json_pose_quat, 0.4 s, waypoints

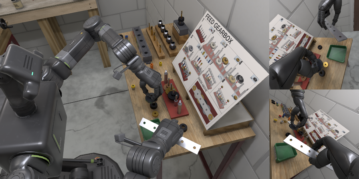R 508 -107 138, 25 28 -93, 62 69 37, 26, tips 15 25 124, 24 66 125, 6 67 125, -10 43 56, -22 42 51. L 487 91 128, 1 0 -100, -82 57 -1, 11, tips 15 -32 123, 24 -57 125, 7 -59 125, -10 -42 56, -22 -42 51. Base. Camera 404 -448 782, 2 67 -74, 98 -14 -10
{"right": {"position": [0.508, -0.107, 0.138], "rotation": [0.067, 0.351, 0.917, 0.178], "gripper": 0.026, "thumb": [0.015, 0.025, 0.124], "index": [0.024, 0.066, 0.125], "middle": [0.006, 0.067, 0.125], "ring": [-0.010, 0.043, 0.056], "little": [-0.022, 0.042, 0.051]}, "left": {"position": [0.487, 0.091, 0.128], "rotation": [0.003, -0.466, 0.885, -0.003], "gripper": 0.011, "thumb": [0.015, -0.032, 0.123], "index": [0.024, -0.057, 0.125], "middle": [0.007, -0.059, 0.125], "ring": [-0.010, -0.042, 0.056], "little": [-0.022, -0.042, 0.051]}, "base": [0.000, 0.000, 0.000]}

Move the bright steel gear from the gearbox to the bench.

{"right": {"position": [0.507, -0.107, 0.138], "gripper": 0.011, "thumb": [0.018, 0.050, 0.116], "index": [0.023, 0.054, 0.123], "middle": [0.005, 0.056, 0.121], "little": [-0.021, 0.042, 0.051]}, "left": {"position": [0.443, 0.088, 0.096], "rotation": [0.000, -0.466, 0.885, -0.001], "gripper": 0.000, "thumb": [0.016, -0.042, 0.120], "index": [0.023, -0.052, 0.123], "middle": [0.006, -0.053, 0.122], "ring": [-0.010, -0.042, 0.057], "little": [-0.021, -0.042, 0.051]}}
